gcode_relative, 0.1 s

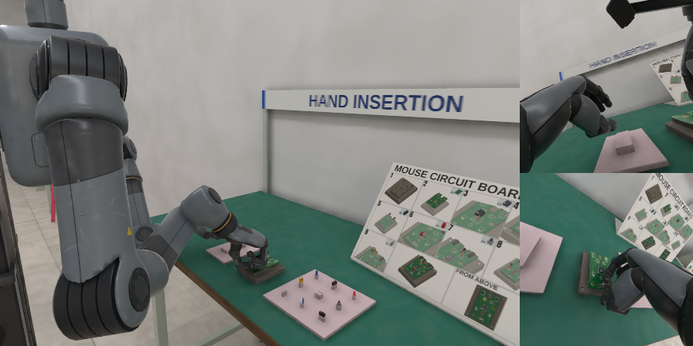R 410 -119 29, 6 1 -100, 94 -33 6, 0, tips 17 38 108, 25 54 109, 6 44 71, -13 40 63. L 424 48 76, 84 -24 -49, -54 -21 -82, 26, tips 17 -26 124, 25 -68 125, 6 -68 124, -13 -41 66. Base. Camera -1 -754 460, 55 80 -24, 82 -57 0

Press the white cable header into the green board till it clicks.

T2 G91 G1 X0.0 Y0.0 Z0.0 A0.0 B0.0 C0.0 S25.5
